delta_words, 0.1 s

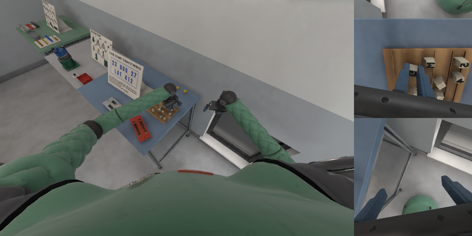R 254 692 481, -11 96 27, 99 14 -8, 110. L -46 760 552, 0 100 0, -80 0 -59, 15. Base. Camera 798, 0 85 52, 100 0 0

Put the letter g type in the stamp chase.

R right 0 L left 6 up 26 away 1 cw 1 close 6 B500500500
